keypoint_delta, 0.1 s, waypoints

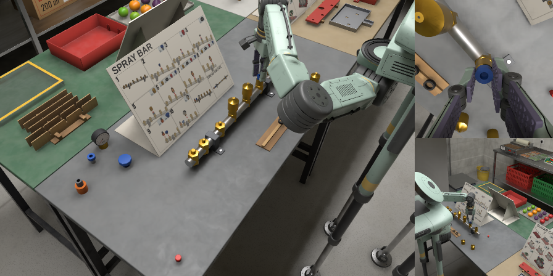R 181 722 932, 0 100 0, -27 0 96, 21. Base. Camera 830, 0 75 67, 100 0 0

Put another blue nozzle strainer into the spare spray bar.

R499500500505500485498500515 B500500500
